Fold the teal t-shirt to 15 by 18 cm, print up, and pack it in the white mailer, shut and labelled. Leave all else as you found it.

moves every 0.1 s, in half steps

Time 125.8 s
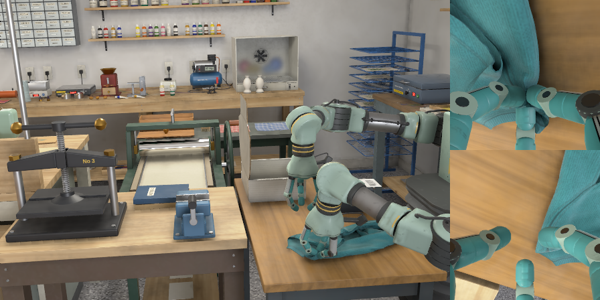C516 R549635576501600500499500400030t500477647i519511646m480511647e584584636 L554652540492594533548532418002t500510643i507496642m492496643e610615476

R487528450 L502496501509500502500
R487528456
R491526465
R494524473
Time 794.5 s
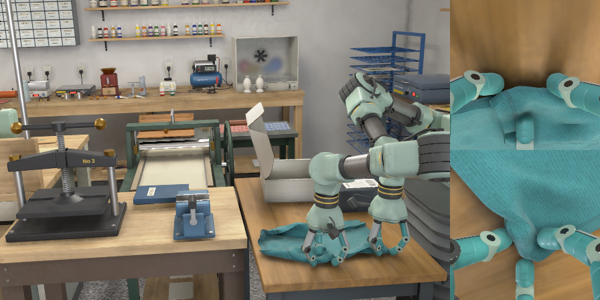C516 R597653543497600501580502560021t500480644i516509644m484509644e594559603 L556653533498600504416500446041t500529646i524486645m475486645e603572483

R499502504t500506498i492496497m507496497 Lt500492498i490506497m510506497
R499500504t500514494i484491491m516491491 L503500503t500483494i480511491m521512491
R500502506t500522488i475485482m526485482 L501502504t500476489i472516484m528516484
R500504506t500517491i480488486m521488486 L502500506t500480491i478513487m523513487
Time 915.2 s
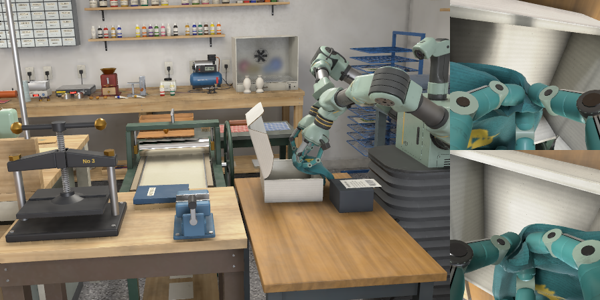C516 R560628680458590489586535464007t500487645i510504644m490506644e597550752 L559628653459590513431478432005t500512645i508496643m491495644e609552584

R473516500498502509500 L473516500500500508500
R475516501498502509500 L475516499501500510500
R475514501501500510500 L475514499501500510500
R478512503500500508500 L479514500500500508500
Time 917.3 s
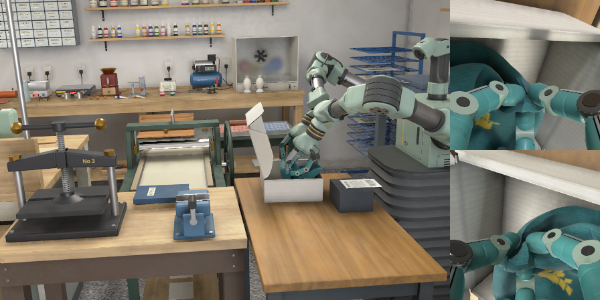C516 R550634680449585489582544463007t500487645i510504644m490506644e593555749 L548634653449585513434471431005t500512645i508496643m491495644e605558585

R479510500500500508500 L479510500500500508500
R479510500500500508500e492510488 L479510500500500508500e491512505
R481510499500500508500 L481510499500500508500e492512507
R483508499500500506500 L481508499502498508500
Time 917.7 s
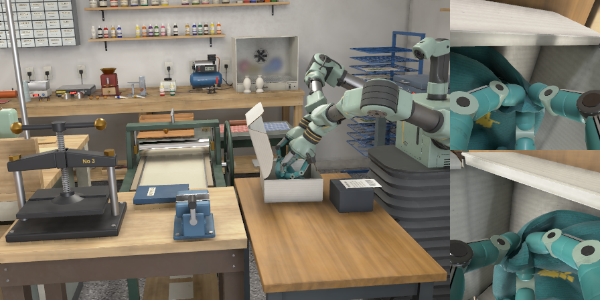C516 R545636680445583489580548463007t500487645i510504644m490506644e592556748 L544636653445583513435468431005t500512645i508496643m491495644e603560586

R483508499500502506500 L483508499502498508500
R484506501500502506500 L483506499500500508500
R484508501500500508500 L483506499500500506500
R484506501500500508500 L484506501500500506500
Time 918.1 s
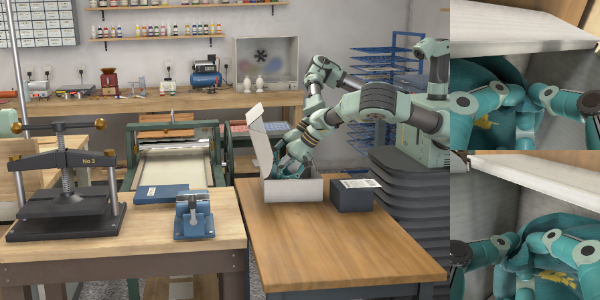C516 R542638680442581490578550462007t500487645i510504644m490506644e591558747 L541638653442580513437466431005t500512645i508496643m491495644e602562586

R484506501500500508500 L484506501500498508500
R484506501500500508500 L485506500500500508500
R485504500500500508500 L485504500500500508500
R487504500500500506500 L487504500
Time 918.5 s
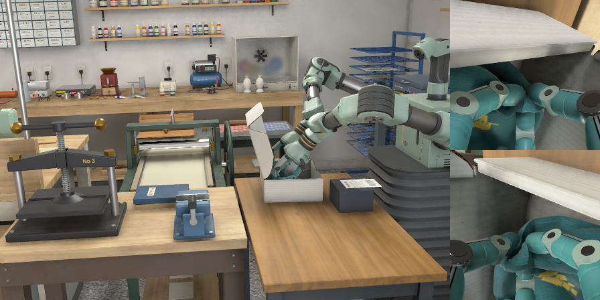C516 R539639680439578490575554462007t500487645i510504644m490506644e590560746 L538639653439578513438463430005t500512645i508496643m491495644e601565587

R492502500499502504500 L492502500501500504500
R494500502 L496500499501500504500
L498498501
R500498500501500502500
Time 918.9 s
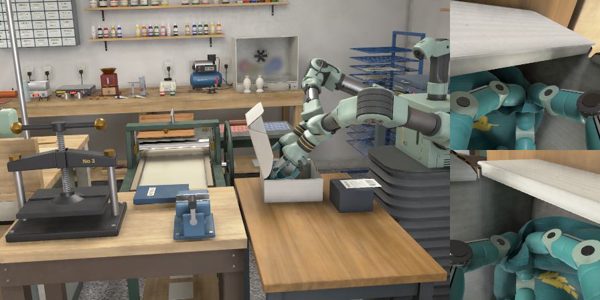C516 R537640680437577490574555462007t500487645i510504644m490506644e589561746 L536640653437576514439462430005t500512645i508496643m491495644e600566586

hold
hold
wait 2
R504496501
hold
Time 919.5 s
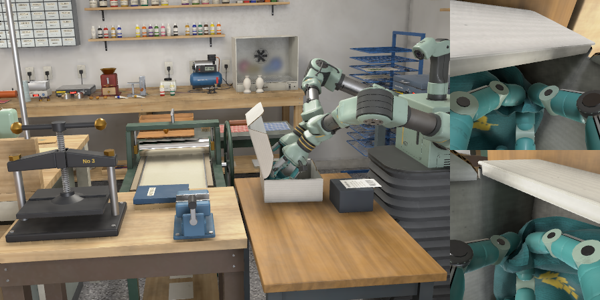C516 R537640680437577490574556462007t500487645i510504644m490506644e589561746 L536640653437576514439462430005t500512645i508496643m491495644e600566587

hold
hold
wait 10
R504500501499500498500 L504500499499498498500
R506502500499500496500 L504502499499498496500
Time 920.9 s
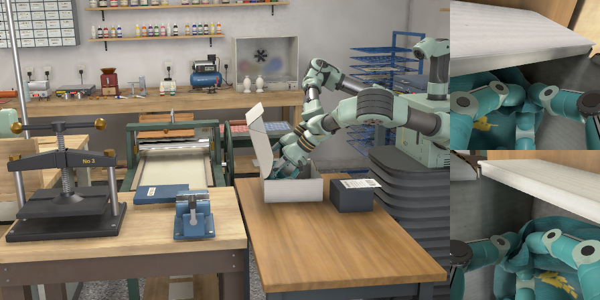C516 R537640680437577490574555462007t500487645i510504644m490506644e589561746 L536640653437577513439462430005t500512645i508496643m491495644e600566587

R508506500500498494500 L506506500500498494500
R510508499500498492500 L508508500502498491500
R513508500500498492500 L508510500501498489500
R513508500499500490500 L508510498501498489500
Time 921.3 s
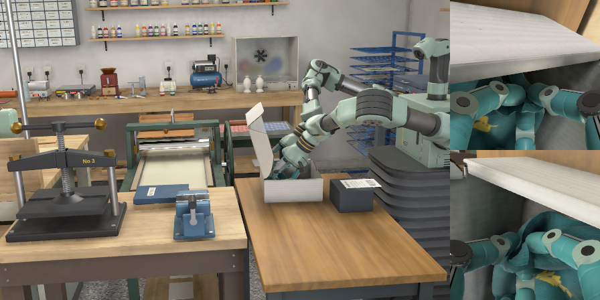C516 R539642679441580489577552462007t500487645i510504644m490506644e589562747 L537642653441580513438466429005t500512645i508496643m491495644e600566587

R513508500500500492500 L508508500500498492500
R508506500500500494500 L506504500500498494500
Rt500504497i494499497m506496496 Lt500497498i496502498m505503497
R504500501t500496500i504504501m496501500 L504500499t500506501i505496502m496497501
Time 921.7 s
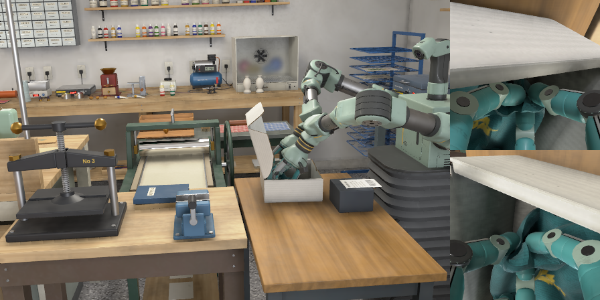C516 R540643679444582489579549463009t500486645i510504644m490507645e589563747 L537643653444582512438468428006t500513645i508496643m490495644e600567587

Rt500490501i510508503m490505502 Lt500511501i512492503m489494502e499498502
Rt500490501i511508502m490506502 Lt500511502i513492503m489493503
Rt500493501i508506502m492505502 Li509495502
Ri503503501m496502501 Li504498501m497498501
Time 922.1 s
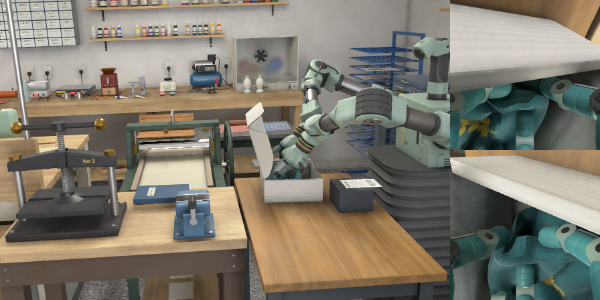C516 R540643680444582489579549462032t500476646i521512646m479512647e589562747 L538643652444582512438468428032t500524647i520488647m480488647e600566588

Rt500500501i501501500m499500500
Rt500501500
R502496499
Lt500499500
hold
L502496499
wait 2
L502496501
R502496499t500499500 Lt500501500m499500500
R504492501 L502492501
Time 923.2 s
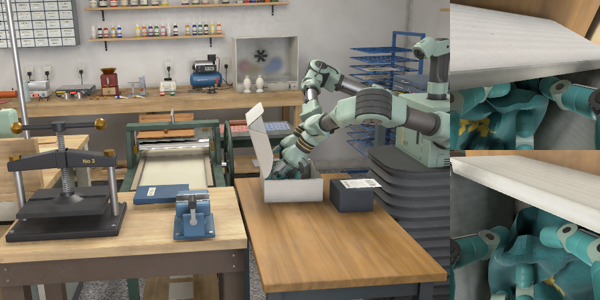C516 R540643679444582489579549463032t500476647i521512646m479512647e589562747 L538643652444582512438468428032t500524647i521488647m479488647e600566588

R504486501499500498500 L504486499
R507478502 L506478498501500498500
R509472502499500496500 L510472497
R511468503501498496500e511480503 L512466498501502496500
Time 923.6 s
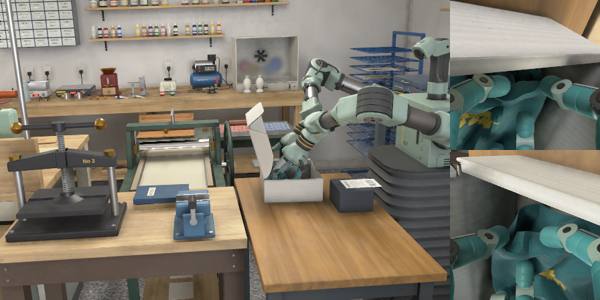C516 R541640680445583489579548462032t500475647i521512646m479512647e589561748 L538641652445582513438469428033t500525647i521488647m479488647e601565587

R511464503e513478502 L512464498499502496500
R511464503501500496500e513478502 L512466498498500494500
R511466501499500496500 L510468497
R509474502499500496500 L508474498499500496500
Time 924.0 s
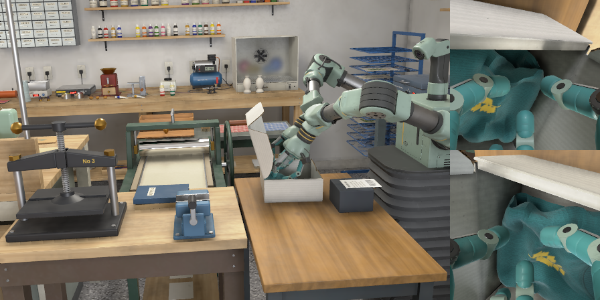C516 R542635680447584489581546463032t500475647i521512646m479512647e592557748 L540635652447584512437471428033t500525647i521488647m479488647e603561586

R506480500 L506480498
R504488501
hold
hold
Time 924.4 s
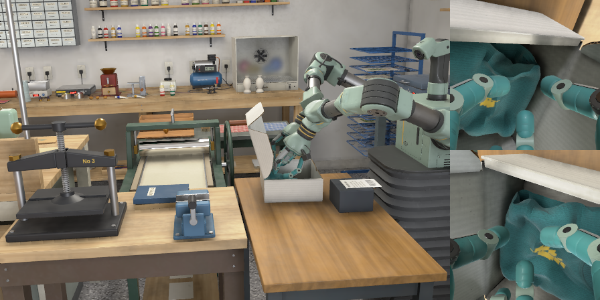C516 R543633680448584488581545463032t500475647i521512646m479512647e593555749 L540633652448585512436471429033t500525647i521488647m479488647e604560586

hold
R505492503t500497500i503502500m497502500 L506492498t500503500i503498500m497498500
R507486504501500498500 L510484497501500498500
R512476507501500496500 L513474494501500496500
R517466507500500494500t500499500 L516464491500500494500
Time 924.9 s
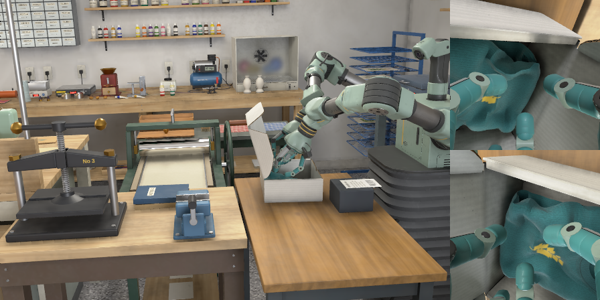C516 R544630681449585489582544463039t500473647i524514646m476514647e594554750 L542630651449585513435472429039t500527647i524486647m476486647e604559585

R520458511500500494500 L519456488500500494500
R523452514500500494500 L523452485500500492500
R526450517502500491500 L526450484500500492500
R526450517501500489500 L526450482501500489500e521474487
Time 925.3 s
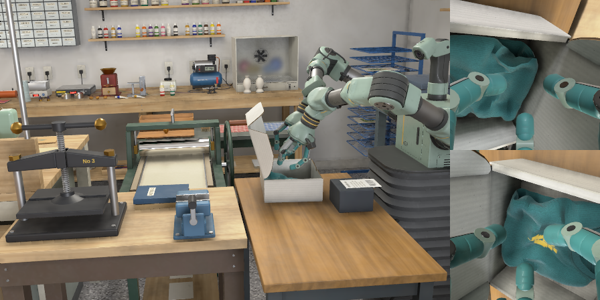C516 R548623683453588489584540463039t500472647i524514646m476514647e597550753 L545623649453587513434475429040t500527647i524486647m476486647e608555583

R524456518501500489500 L524456482501500489500
R522462518499500490500t500496500i504502500m496502500 L523462480501500489500t500504500i503498500m497499500
R519470521497502490500t500490500i509505500m491505500 L521470479502502491500t500510500i509495500m491495500
R518474526495504491500 L520472475502504493500
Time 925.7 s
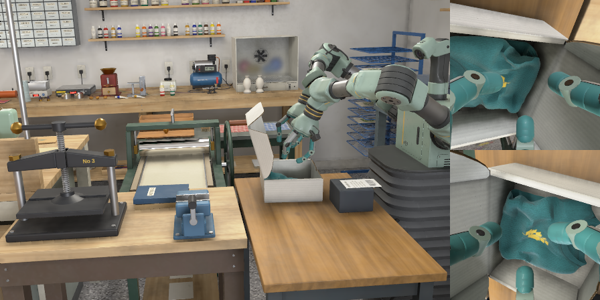C516 R551617687458590489586535462052t500466647i529517646m471517647e601547757 L549617645459590514433480429052t500534647i529483647m471483647e612551580

R517476530491508492500 L520476469505504494500
R519478536489510491500 L521478466507504494500
R518478540486512489500 L521480460507506494500
R520480544486512489500 L521480458506506492500
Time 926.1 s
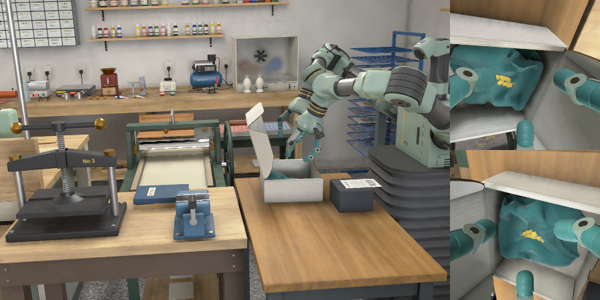C516 R554613693463592485585527455059t500462647i533519646m467519647e604548764 L553613639462591518430485430060t500537647i533481647m467481647e616551573

R521480548486512489500e526510551 L522480454506506492500
R519482551486512488500e528510552 L522480454508506491500
R518482551486514488500e528514552 L521482452508506491500
R517482549486514488500 L519482452506506492500
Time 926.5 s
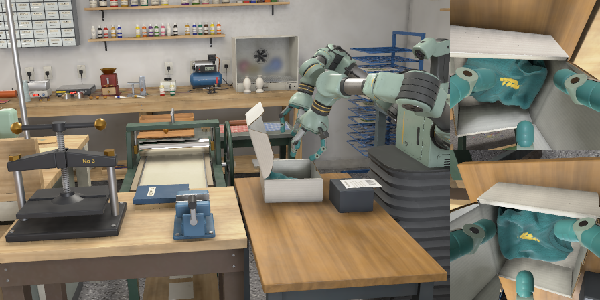C516 R557610701468593480583517447059t500462647i533519646m467519647e609549774 L556610631468592524427492433060t500537647i533481647m467481647e621553565

R517484549486514488500 L517484453506504492500
R516486547486512489500 L518484455506504492500
R516488545486512489500 L516486457507504494500
R514488540487510491500 L516488462505504494500
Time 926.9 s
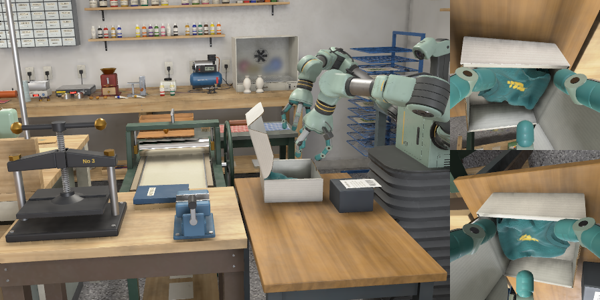C516 R560608709472593474579507440059t500462647i533519646m467519647e614553783 L559608624472592528425497434060t500537647i533481647m467481647e626555559

R512488534489510493500 L513490467503504495500
R509490529491508492500 L511490474503502497500
R506492521 L509492481501502498500
R505494515497504497500 L506494486
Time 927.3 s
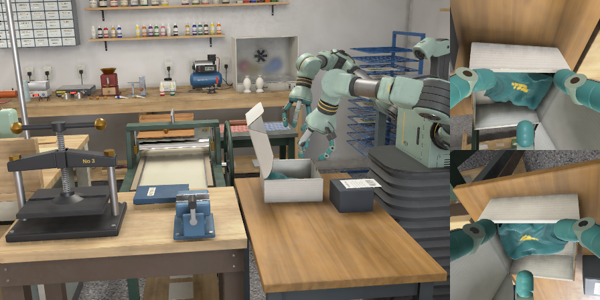C516 R561607714475592471577501436059t500462647i533519646m467519647e617556788 L561607619474592530424500435060t500537647i533481647m467481647e629557556

R504496507498502499500
hold
hold
hold
R501498498t500505500i496498500m504498500 L503498503t500494500i495503500m505503500
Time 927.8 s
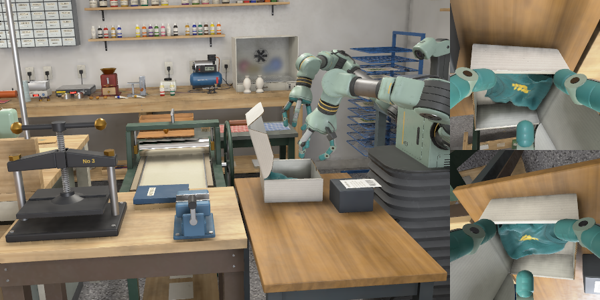C516 R561607715475592470576500436059t500462647i533519646m467519647e617556789 L561607619475592530424500435060t500537647i533481647m467481647e629557555

R502498493502498501500 L502500508
R500500485503498503500t500505500i496498500m504498500 L501500516t500494500i495503500m505503500
R499500477506496505500t500505500i496498500m504497500 L499500523499498502500t500494500i495503500m505503500
R497502470506496507500t500505500i496498500m504497500 L497500530497498505500t500494500i495503500m505503500
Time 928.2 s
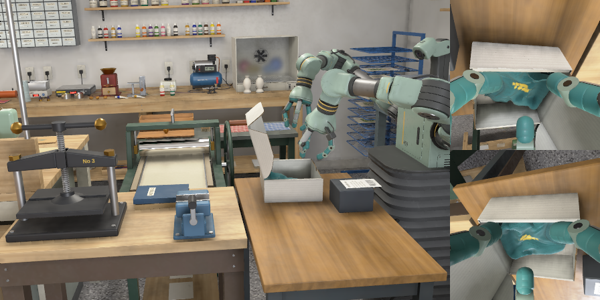C516 R561607713474592471577502436048t500469647i528517646m472516647e616555787 L561607621475592529424500435046t500530647i527485647m473484647e628557557

R495502464507494508500t500505500i497498500m504498500 L496502537495498506500t500494500i495503500m505503500
R494504460509494508500t500505500i497498500m504498500 L496504541495498506500t500494500i495503500m505503500e480482531
R493504456509494510500t500505500i497498500m504498500 L495504545494498508500t500494500i495503500m505503500e477482534
R492504452509492510500t500505500i497498500m504498500 L494504548494496508500t500494500i495503500m505503500e476482537
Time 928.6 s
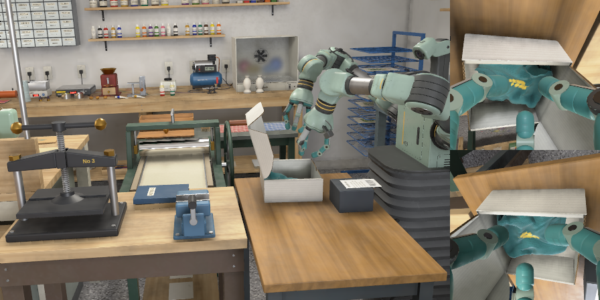C516 R559608706471592475579508439037t500475647i524514646m477513647e613553781 L559608628471592526425495434031t500522647i521488647m479488647e625554561

R491506450510492512500t500505500i497498500m504498500 L494506550494496508500t500494500i495503500m506503500e472486540
R491506450512492511500t500505500i497498500m504498500 L494508550494496508500t500494500i495503500m506503500
R490508453512492511500t500505500i497498500m504497500 L492508550494496508500t500494500i495503500m506503500
R489506455512492511500t500505500i497498500m504497500 L491508547494496508500t500494499i495503499m506503499
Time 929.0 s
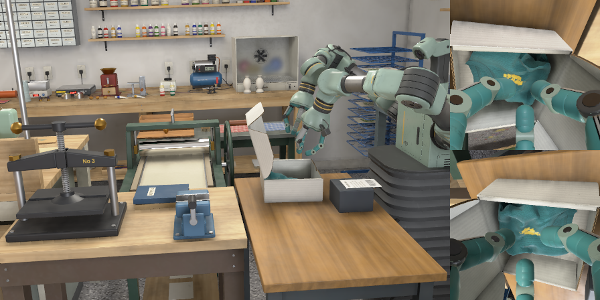C516 R557610698466592480581517444027t500482647i521512646m481511647e608549773 L557610636466592522427489433016t500514647i515491647m485491647e621551568

R489508457510492512500t500505500i496498500m504497500 L491510545494496508500t500494499i495503499m506503499
R488508462510492512500t500505500i496498500m505498500 L489510541494496508500t500495500i495503500m505503500
R490510466509492510500t500505500i496498500m505498500e482488455 L490510535494496508500t500496500i496502500m504503500
R489512470509494510500t500505500i496498500m505498500 L488512531494498508500t500496500i496502500m504503500
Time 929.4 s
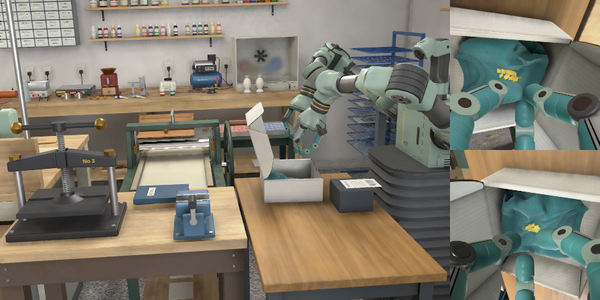C516 R555612691461591483582526449015t500488647i516510646m486508647e605547765 L555612643462591518429483432003t500507647i509495647m491495647e617549575

R486516473508494512500t500505500i496498500m505497500 L487516527497498509500i495503500m505503500
R482522476508494512500t500505500i496498500m505497500 L482522524497498511500t500497500i495503500
R480528477508494512500t500505500i496497500m505497500 L480528525499496511500t500497499i497502498m504503498
R477532478508494512500t500503500i496497500m505497500 L478532523499496511500t500494497i494504496m507504496
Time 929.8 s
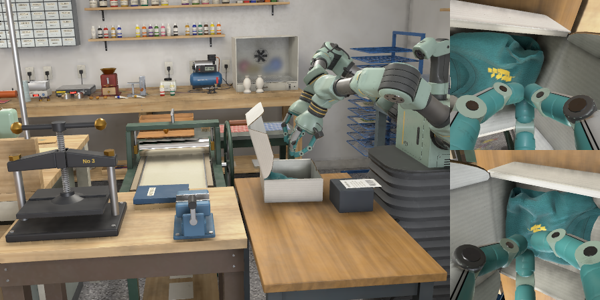C516 R552615686456589486582534454004t500494647i512507646m492505647e602546759 L551615647456589515431478431000t500507648i507496648m493496648e613550579

R475536478508494512500i496497500m505497499 L476536524499496511500t500494497
R473540481506494513500i496498500 L475538522497496511500m507504496
R473540481506494513500i495497500 L475542520497498511500
R474540485506496513500i495497500 L474540518497498511500
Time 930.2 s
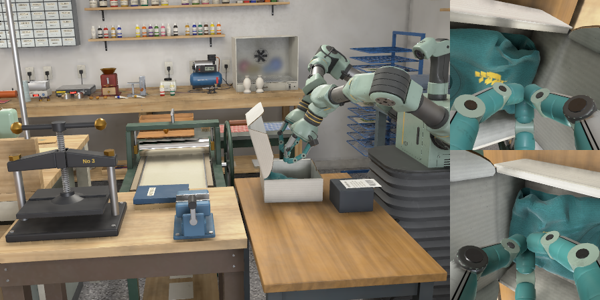C516 R546622683450586488581542458000t500494648i509505647m493505648e598549753 L546622651451586513434473430000t500506647i507496647m494496648e609552584

R475540487507496510500t500503498i497499498m505497497 L476540516499498511500
R478538488507496510500t500505497i495497496m507495496 L476538511499496511500m506504496
R479536492505496509500 L480538508498496509500e478522523
R479534494503498510500t500505497m507495496 L480534508498498509500i494503497
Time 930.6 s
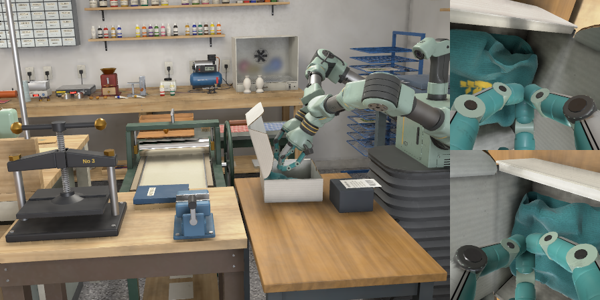C516 R542629681445583490579548462000t500494647i508504647m494504648e594553748 L542630653446583511437468429000t500506647i507496647m494496648e604556588

R480532496500498508500m507495496 L481530506500500508500
R480530498500500508500 L483530505500500508500m506503497
R482528497500500508500 L482528503500500508500t500496498
R485528498500500508500t500505498 L484528503500500508500
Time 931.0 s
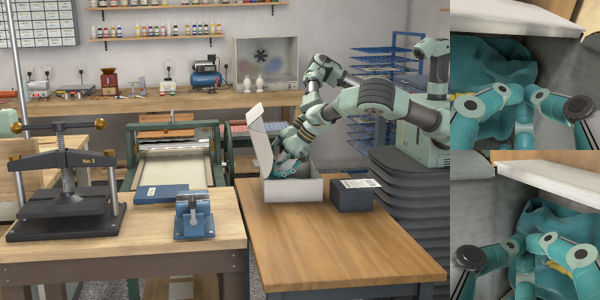C516 R538635680441580490577552463000t500494647i508504647m494504648e591557746 L538635654442581511439465429000t500506647i507495647m494495648e602560590

R487526498500500506500m507496497e486522488 L484526503500500508500
R489526499500500506500e486522489 L488526502i495503497
R491524498m506496496e488520489 L492524500
R496524501t500504497 L498524499501498502500
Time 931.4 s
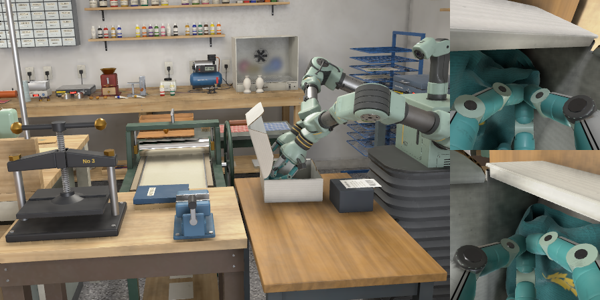C516 R535640680438578490575555463000t500494647i508504647m494504648e589560745 L535640654439579511440463429000t500506647i507495647m494495648e599564591

R498524501t500509495i490495494m511493492 L500524500t500487492i484510489m517510488
R500522500t500519489i479488485m523487483 L502524501t500478486i474516479m527516478
R502522499t500527482i470483475m531481472 L502522501t500474482i469518473m531519472
R502522499t500527482i471483474m532480471 L502522501i470518473m531519472
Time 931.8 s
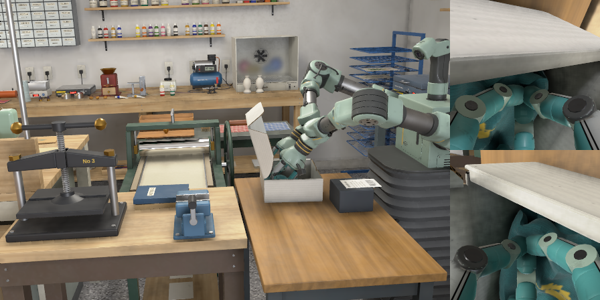C516 R535644680438578490575555463000t500496646i506504646m495505647e588563744 L535645654439578510441463428000t500505646i505496646m495496647e598568591

R502520501i471483475m531480472 L502518499e493514504
R502514501 L502514499e493510506
R502508501 L502508499
R502504499 L502504499
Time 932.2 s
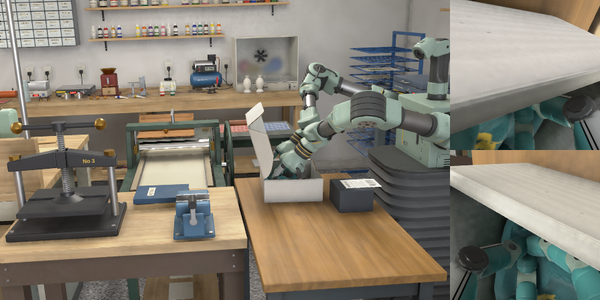C516 R535648680438578490575555463000t500496646i506504646m495505647e587565744 L535648654439578510441463428000t500504646i505496646m495496647e597569592

hold
hold
hold
R504494501 L504494501
R504488501 L504488501
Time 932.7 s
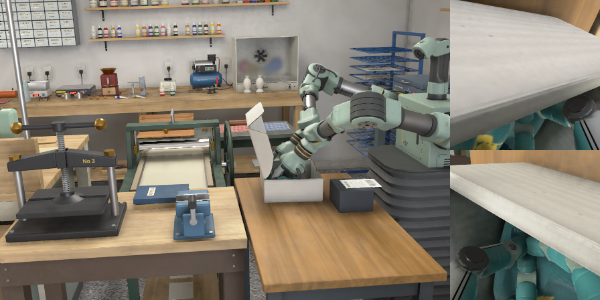C516 R535648680438578490575555463000t500496646i506504646m495505647e587565744 L535648654439578510441463428000t500504646i505496646m495496647e597569591

R509478502499500498500 L508480500
R511470501 L510472499499500498500
R513464502499500496500 L514464498
R515460502 L515458500499502496500
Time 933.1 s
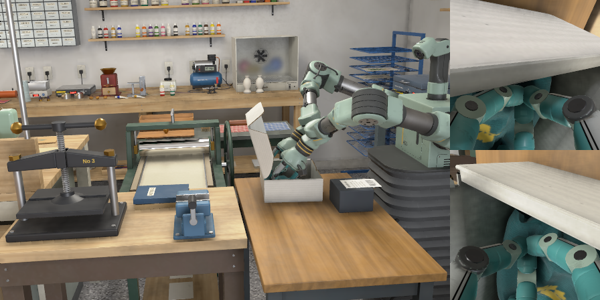C516 R536644680439579490576554463000t500496646i506504646m495505647e588563745 L536644654439579510440463428000t500504646i505496646m495496647e598566591

R515458502501500496500e515470502 L516456499501502496500
R516458499501500496500 L516458499501500496500
R515460500 L514460498501500496500
R513464500499500496500t500524483 L514464498
